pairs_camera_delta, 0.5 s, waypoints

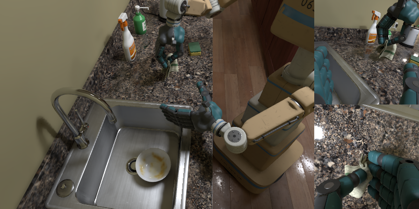R 52 -225 1023, -9 69 72, -100 -5 -8, 0, tips 0 -12 177, 43 14 183, 14 14 183, -14 14 183, -43 14 183. L 115 -19 865, -56 -53 64, 76 -63 15, 156, tips 0 97 180, 43 -93 183, 14 -93 183, -14 -93 183, -43 -93 183. Camera 1650, -8 -64 -77

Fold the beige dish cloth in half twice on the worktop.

R: position x=+7 y=-1 z=-7 rotation rx=+0.6 ry=+7.9 rz=-0.8 grip=-1 thumb thumb_x=+0 thumb_y=+12 thumb_z=-6 index index_x=+0 index_y=-6 index_z=-2 middle middle_x=+0 middle_y=-7 middle_z=-3 ring ring_x=+0 ring_y=-7 ring_z=-3 little little_x=+0 little_y=-6 little_z=-2 | L: position x=+0 y=+0 z=+0
